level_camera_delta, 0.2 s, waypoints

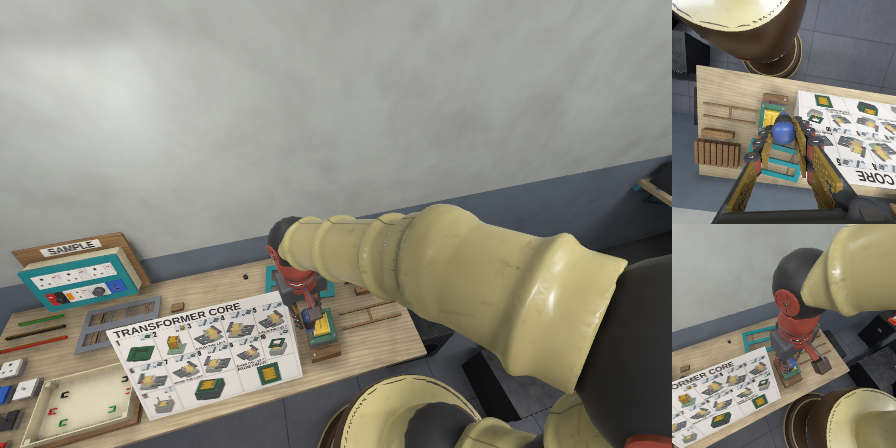R -67 639 278, 1 100 -1, -90 0 -44, 31. Base. Camera 1687, 0 75 66, 100 0 0

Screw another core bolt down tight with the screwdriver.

R500499500500446500495 B500500500
